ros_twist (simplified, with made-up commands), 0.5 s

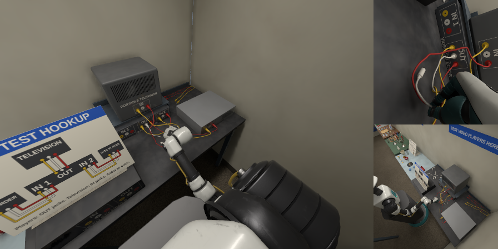R 476 -287 50, 23 -45 -86, 89 46 -1, 0, tips 14 42 125, 17 53 126, 7 45 63, -10 43 56, -22 42 51. Base. Head -38 45. Camera 67 -53 668, 53 -43 -73, -62 -79 1

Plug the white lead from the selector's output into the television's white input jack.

twist: {linear: {x: -0.018, y: 0.001, z: 0.017}, angular: {x: 0.01, y: 0.00, z: 0.07}}
gripper: {position: 0.000}
thumb: {thumb_x: 0.000, thumb_y: 0.000, thumb_z: 0.000}
index: {index_x: 0.000, index_y: 0.000, index_z: 0.000}
middle: {middle_x: 0.000, middle_y: 0.000, middle_z: 0.000}
ring: {ring_x: 0.000, ring_y: 0.000, ring_z: 0.000}
little: {little_x: 0.000, little_y: 0.000, little_z: 0.000}
cmd_vel: {linear: {x: 0.000, y: 0.000}, angular: {z: 0.000}}
head: {pan: 0.00, tilt: 0.00}
